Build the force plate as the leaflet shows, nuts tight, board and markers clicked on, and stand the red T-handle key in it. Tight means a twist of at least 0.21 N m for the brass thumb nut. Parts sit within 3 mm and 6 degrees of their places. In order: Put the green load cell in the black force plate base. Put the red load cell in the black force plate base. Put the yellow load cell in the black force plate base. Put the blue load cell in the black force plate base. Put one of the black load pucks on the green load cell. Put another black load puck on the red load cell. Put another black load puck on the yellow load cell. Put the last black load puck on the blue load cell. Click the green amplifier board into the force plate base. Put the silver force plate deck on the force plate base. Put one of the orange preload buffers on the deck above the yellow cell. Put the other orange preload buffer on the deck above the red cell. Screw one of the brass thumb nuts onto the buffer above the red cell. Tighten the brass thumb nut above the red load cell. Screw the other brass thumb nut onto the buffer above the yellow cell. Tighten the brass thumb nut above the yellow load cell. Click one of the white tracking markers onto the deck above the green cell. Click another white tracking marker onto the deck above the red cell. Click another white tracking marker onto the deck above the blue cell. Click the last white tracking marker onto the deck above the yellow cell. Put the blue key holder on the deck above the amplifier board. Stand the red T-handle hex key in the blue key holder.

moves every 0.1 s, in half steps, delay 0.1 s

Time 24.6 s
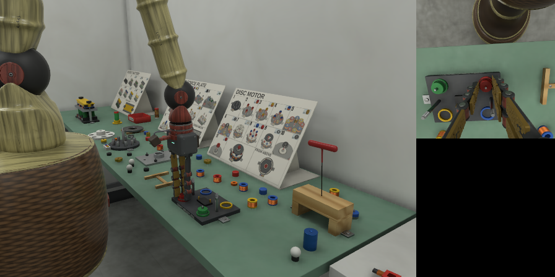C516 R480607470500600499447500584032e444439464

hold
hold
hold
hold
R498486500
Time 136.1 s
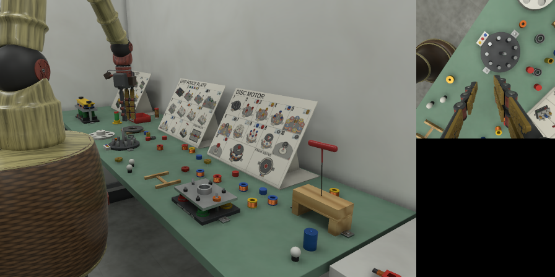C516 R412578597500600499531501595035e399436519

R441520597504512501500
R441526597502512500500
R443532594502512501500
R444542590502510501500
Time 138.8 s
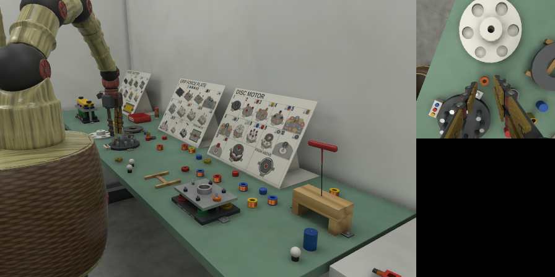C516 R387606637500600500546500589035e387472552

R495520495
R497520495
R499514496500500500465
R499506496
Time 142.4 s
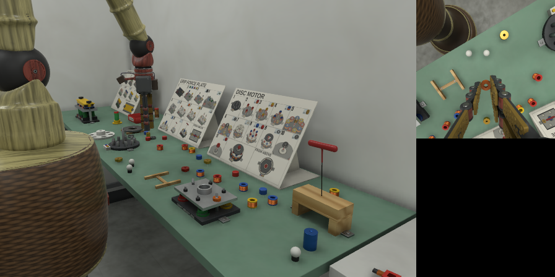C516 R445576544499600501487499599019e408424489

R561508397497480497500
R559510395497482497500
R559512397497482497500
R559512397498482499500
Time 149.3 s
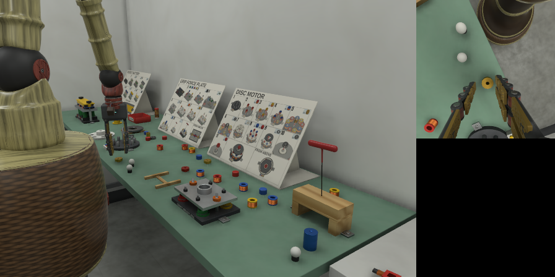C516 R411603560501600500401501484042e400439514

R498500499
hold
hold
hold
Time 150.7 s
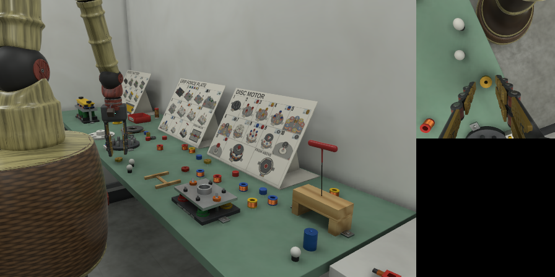C516 R410605560500600500401500484042e400440515

R499504496500514500500
R499504496500520500500
R498506499500522500500
R498510499500520500500
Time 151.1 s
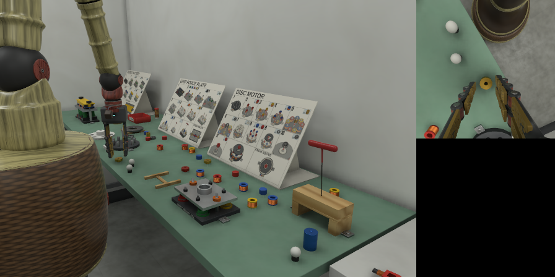C516 R410606560500600500400500495042e400441516

R500514498500516500500
R500516498502510500500
R500516498502504500460
R499510496500500500460
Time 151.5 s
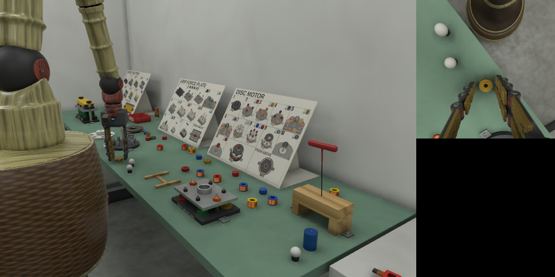C516 R410610560500600500400500505042e401444518

R500502498500500500460
hold
hold
R499496496500500500460
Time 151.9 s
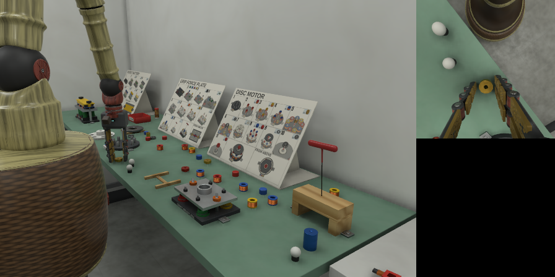C516 R410611560500600500400500505037e401445520

hold
hold
hold
R500486498
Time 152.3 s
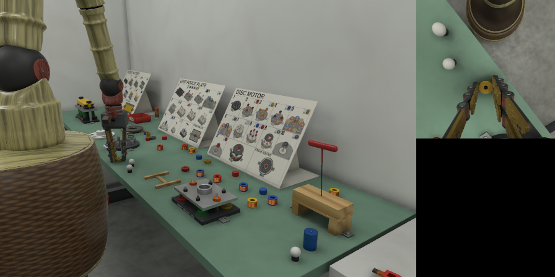C516 R410611560500600500400500505027e401445520

R501474496
R512458483500494500500
R526450465500486500500
R548448443500480500500
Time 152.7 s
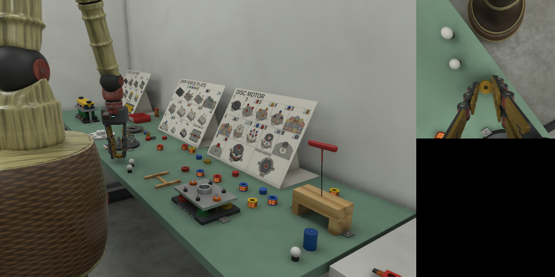C516 R412606558500600500400500502027e401441516

R563452427500474498500
R573460418500468498500
R574466414498466499500
R576472414498468499500
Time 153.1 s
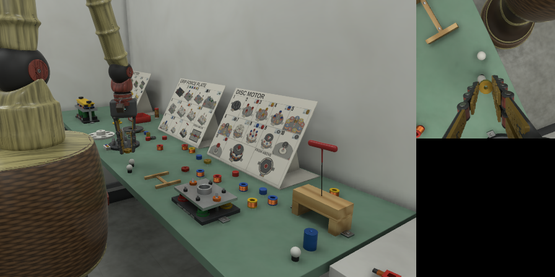C516 R425597544499600501402500482027e406433503

R576476414497468497500
R577478411497466497500
R577478409497466497500
R579480409497466497500
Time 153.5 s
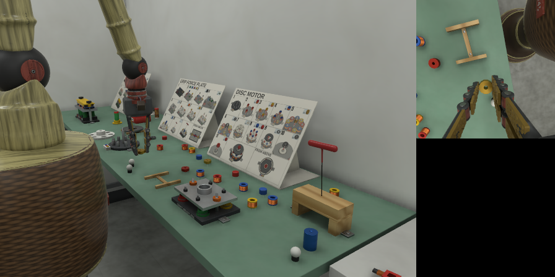C516 R441592526499600501409500459027e412429490

R577484409497466497500
R577486411497466497500
R579486411497466497500
R579488411498466499500
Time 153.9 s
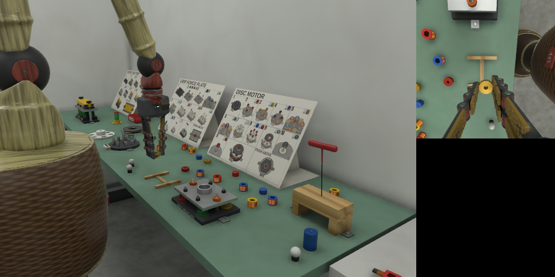C516 R458589509500600501421500438027e418427480

R579490409496466499500
R579494409495466497500
R577496411497466497500
R571500419498468499500
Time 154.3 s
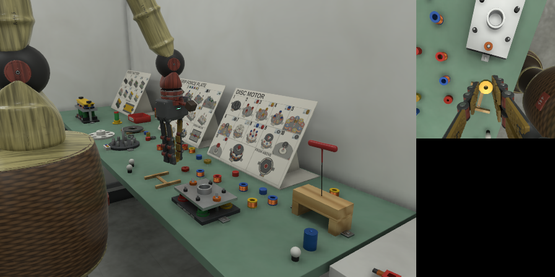C516 R474588491499600501439500421027e425427472

R561504430498474499500
R543510448498482499500
R525514469498488499500
R511514487
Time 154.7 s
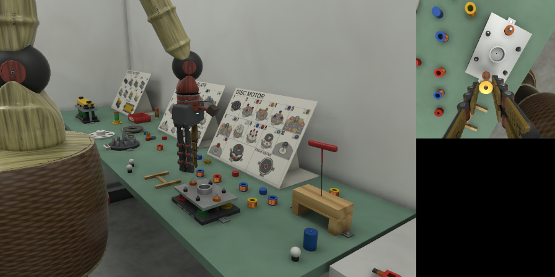C516 R486590478499600501452501412027e433429466

R501514496498498499500
hold
hold
R500496500
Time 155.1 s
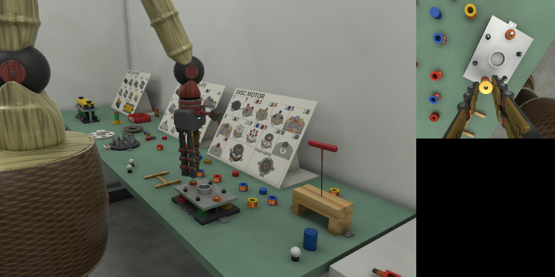C516 R487592477500600500454500411027e436431466

hold
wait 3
R498504499
R500510500
R500514500
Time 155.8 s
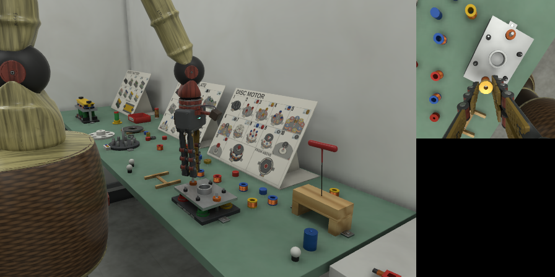C516 R487593477500600500454500411027e436432466

R500514500
R498514499
R498510499501504498500
R498504499502528500500
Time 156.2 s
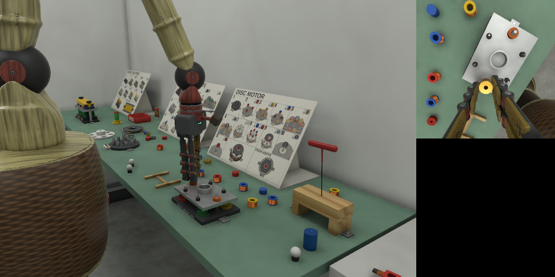C516 R487596478500600500454500411027e439434467

R498502499500558500500
R498502499500586500500
R498502500502604500500
R498502500502614500500
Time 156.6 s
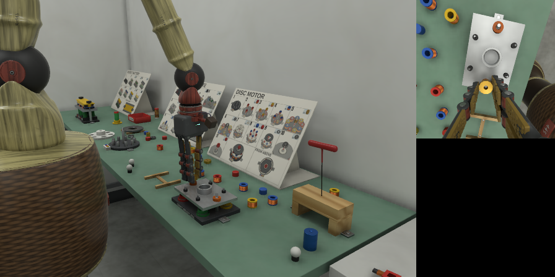C516 R487597477500600500425500433027e439434467

R498502500502616500500
R498502500502616500500
R498502500502616500500
R498502500502616500500
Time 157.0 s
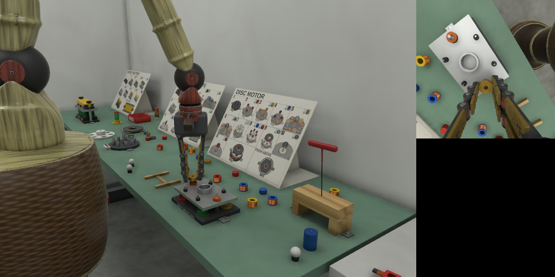C516 R487597477500600500400500509027e439434467

R500502502502614500500
R500502502502614500500
R500502502501616498500
R500502502501616498500
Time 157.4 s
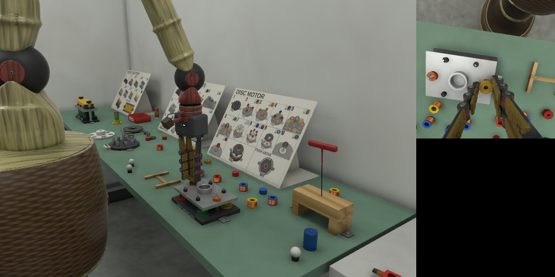C516 R487597477500600499438500579027e439434467

R502502501504616499500
R502502500504616499500
R502502500501616498500
R502502500501614498500
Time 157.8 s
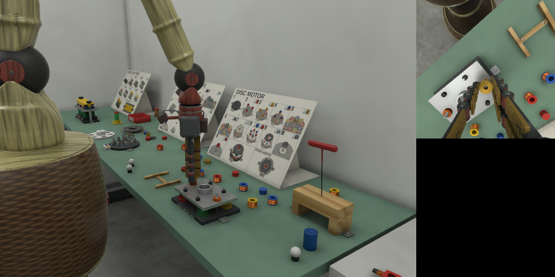C516 R486597477499600500516500599027e439434467

R502502500501614498500
R502502500502616500500
R502502500502616500500
R501500498501616498500
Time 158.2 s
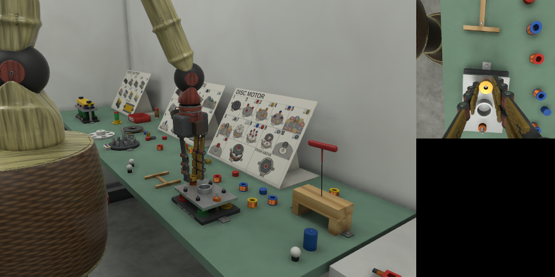C516 R486597478500600500583501555027e439434467

R501500498501616498500
R501500498501616498500
R501500498501616498500
R501500498502616500500
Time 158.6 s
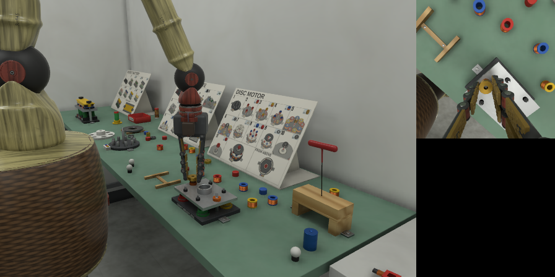C516 R487597478500600500597500476027e439434467

R500500498502612500500
R500500498500592500500
R500500498500566500510
R500500498500536500500
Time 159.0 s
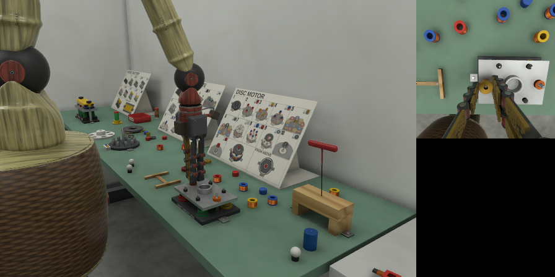C516 R487597478500600500554500416027e439434467

hold
hold
hold
hold
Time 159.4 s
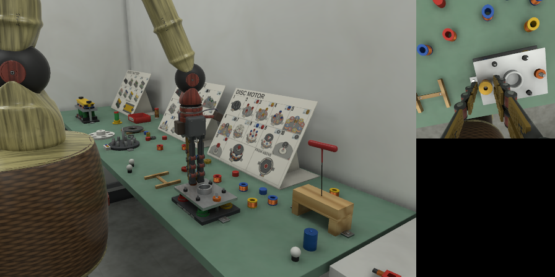C516 R487597478500600500540500408037e440435467

hold
R498498499
hold
hold
hold
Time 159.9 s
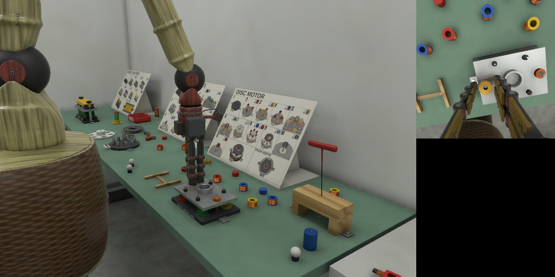C516 R487597478500600500540500408037e440434467

R496496499500486500500
R496496499500466500500
R496496499500434500500
R498496499500406498500
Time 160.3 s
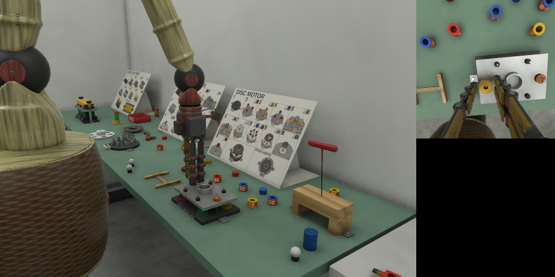C516 R487597478500600500555500416037e439434467

R498498499500392498500
R498498500500390500500
R500496500498390500500
R500496498500390500500
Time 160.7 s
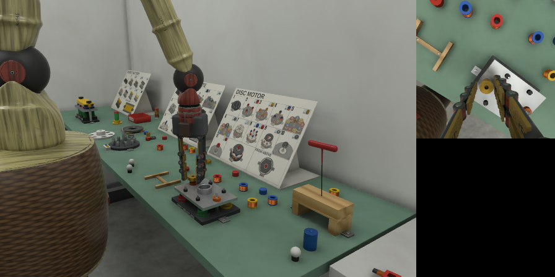C516 R486597478500600500597500478037e439434467

R498498499500390500500
R498498499500390500500
R500496498498390499500
R500496498500390500500
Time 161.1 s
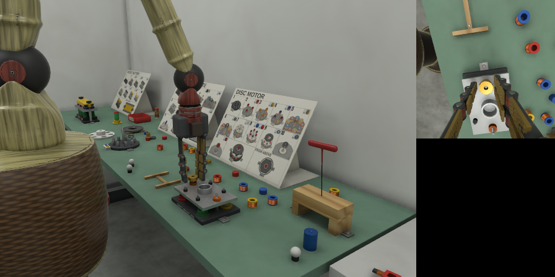C516 R486597478500600500584500554037e439434467

R498498499500390500500
R498498499500392500500
R498498499498390499500
R500496500498390499500
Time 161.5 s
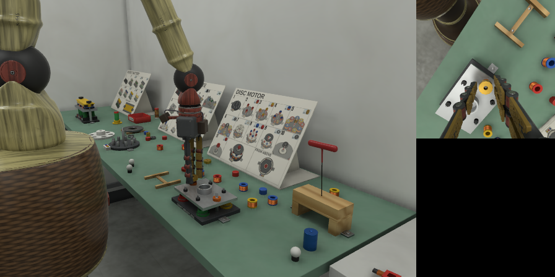C516 R486597477500600500521500598037e439434466

R498496500500390500500
R500498500500390500500
R500498498500390500500
R498498499498390500500
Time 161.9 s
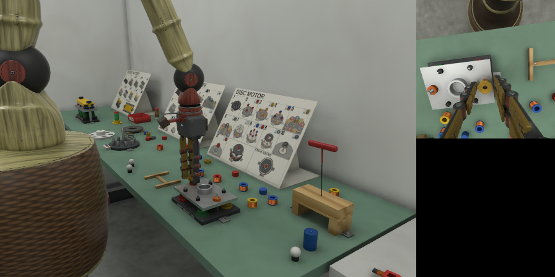C516 R487597478500600500444500583037e439434467

R498496499498390499500
R498498499500390498500
R498498499500392500500
R500498498500392500500
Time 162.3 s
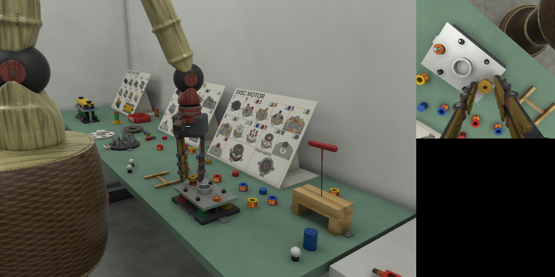C516 R486597478500600500402500519037e439434467

R500496500500390500500
R498496499500390500500
R498496499498390499500
R498498499498390499500
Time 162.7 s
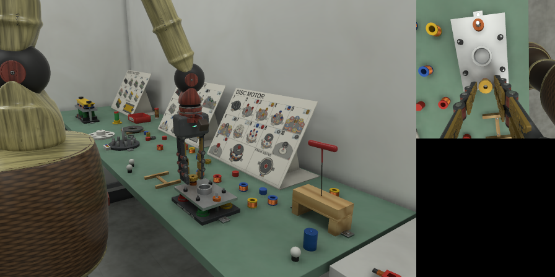C516 R487597477500600500418500443037e439434466

R498498500500390500500
R498498500500394500500
R500496498500412500500
R498496499500436500500
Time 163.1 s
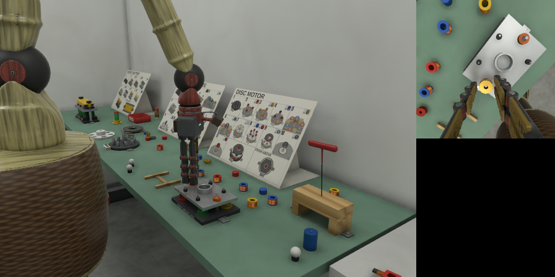C516 R486597478500600500481500402037e439434467

R500496498500466500500
R498498499500488500500
hold
R498498499500500500463
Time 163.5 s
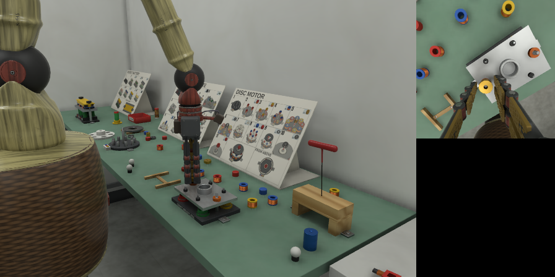C516 R486597478500600500503500400037e439434467

hold
hold
hold
hold
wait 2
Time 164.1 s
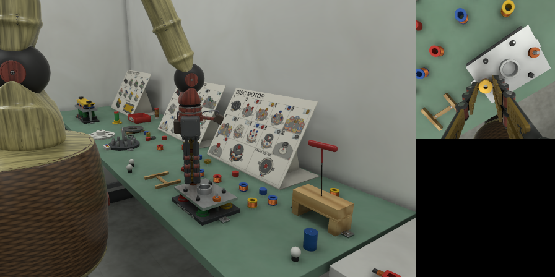C516 R486597478500600500503500400028e439434467

hold
hold
hold
hold
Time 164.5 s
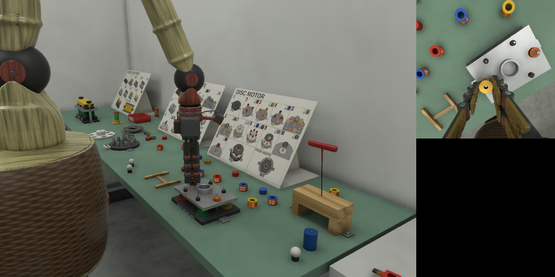C516 R486597478500600500502500400027e439434467

hold
R500496498500528500500
R500496498500560500500
R500496498500586500500
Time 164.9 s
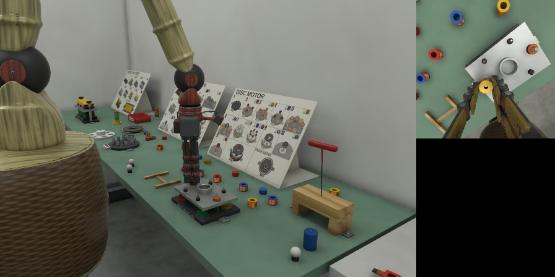C516 R486597478500600500489500401027e439434467

R498496499502600500500
R498496499502606500500
R498496499500608500500
R498496499500608500500
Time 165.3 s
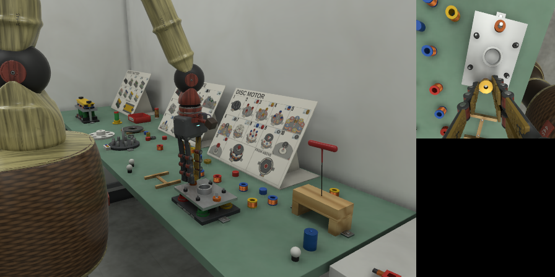C516 R487597478500600500427500432027e439434467

R497496497502608500500
R497496497502608500500
R495496497502608500500
R496496499500606500500
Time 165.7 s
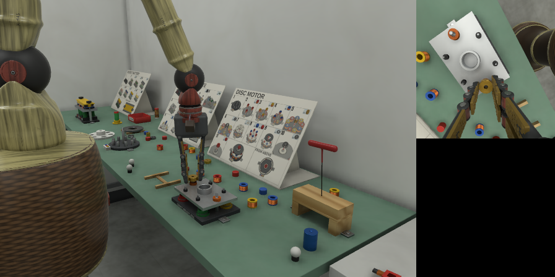C516 R487597478500600500400500503027e439434467

R496496499500606500500
R496496499502608500500
R496496499502608500500
R496496499502608501500
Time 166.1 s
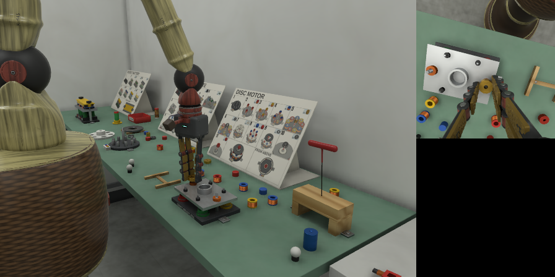C516 R487597477501600500431501572027e439434467

R496496499502608501500
R496496501502608501500
R496494501502608501500
R496494501502608501500
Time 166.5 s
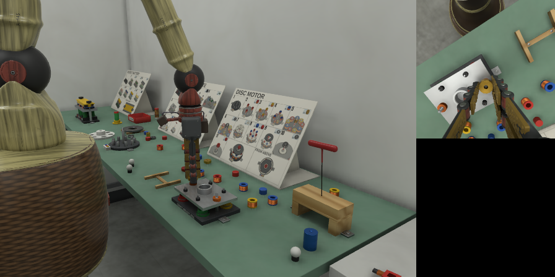C516 R487597477500600500501500600027e439434467

R496494501502606500500
R496494501502606500500
R496494501502608500500
R497494503502608500500
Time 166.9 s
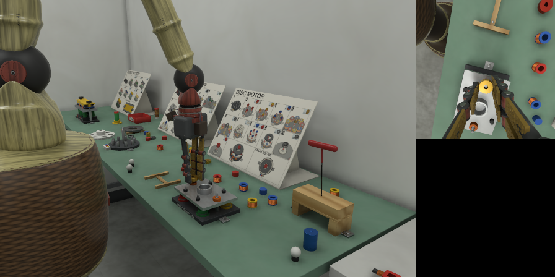C516 R487597477500600499571500571027e439434467

R497494503502608500500
R499494502502608500500
R499494502502608500500
R498494500504606499500
